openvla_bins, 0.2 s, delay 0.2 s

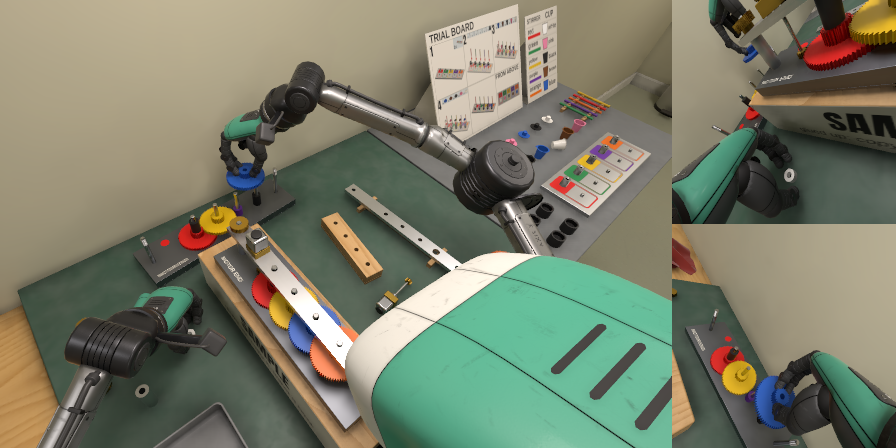R -173 -104 719, -12 64 76, -94 -32 12, 16, tips 14 33 124, 24 63 125, 7 65 125, -10 43 56, -22 42 51. L -245 179 621, -8 64 76, 2 77 -64, 32, tips 15 -23 124, 24 -70 126, 6 -70 125, -10 -40 66, -21 -39 59. Base. Camera 621, 8 -66 -75

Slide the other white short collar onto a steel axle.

122 132 129 128 132 134 4 128 128 128 128 128 128 128 128 128 128 128 128 128 128 128 128 129 128 128 128 128 86 128 128 128 128 128 128 128 128 128 128 128 128 128 128 128 128 128 128
